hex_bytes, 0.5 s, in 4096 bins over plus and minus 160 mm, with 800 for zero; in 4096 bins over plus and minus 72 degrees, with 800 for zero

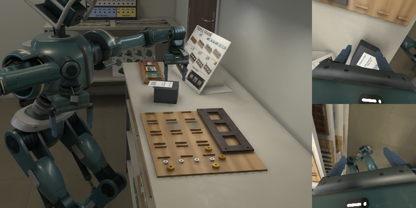R -259 573 1127, 0 100 0, -84 0 -55, 110. L 103 580 1676, 0 100 0, -99 0 -14, 72. Base. Camera 1513, 1 39 92, 100 -3 0

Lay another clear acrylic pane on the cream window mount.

800800800800800800000E207458207FA7FB7F0584800800800
